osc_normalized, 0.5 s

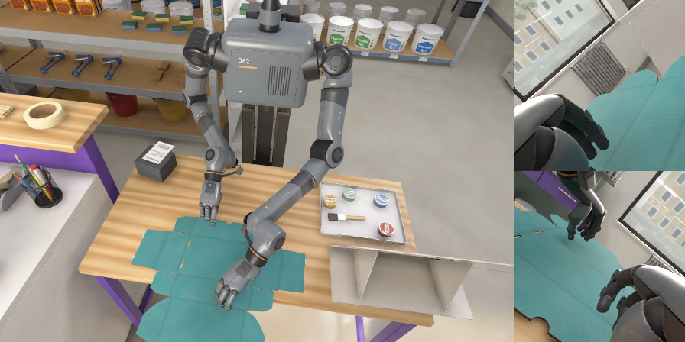R 428 -131 828, 30 -1 -95, 95 -2 30, 24, tips 18 19 108, 26 74 109, 6 43 75, -13 40 67. L 686 -28 833, 26 -18 -95, -77 55 -32, 30, tips 17 -23 124, 26 -70 125, 6 -70 124, -15 -70 121. Base. Camera 1028 69 1752, -68 -6 -73, -12 99 3

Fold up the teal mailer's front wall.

[-0.038, -0.033, 0.009, 0.000, 0.000, 0.000, 0.50, 0.000, 0.000, 0.000, 0.000, 0.000, 0.000, 0.000, 0.000, 0.000, 0.000, 0.000, 0.000, 0.371, -0.091, -0.002, -0.140, -0.188, 0.146, 0.36, 0.000, 0.000, 0.000, 0.000, 0.000, 0.000, 0.000, 0.000, 0.000, 0.000, 0.000, 0.000, 0.000, 0.000, 0.000]
